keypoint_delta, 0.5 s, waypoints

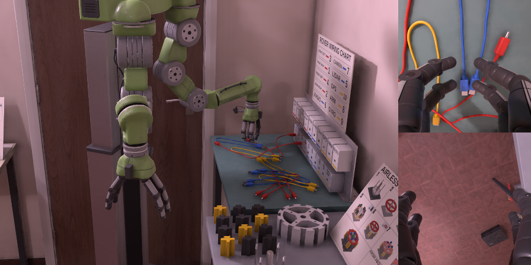R -152 653 1142, 0 100 0, 96 0 -29, 126, tips 18 -74 147, 18 74 147, -18 74 147, -18 -74 147. L 246 873 2162, 1 100 -1, 46 0 89, 23, tips 18 19 147, 18 -19 147, -18 -19 146, -18 19 146. Base. Camera 918, 0 37 93, 100 -1 0

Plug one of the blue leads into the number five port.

R499500500501500500501500500 L499507499499501496503501504t500500500i500500500m500500500r500500500 B500500500
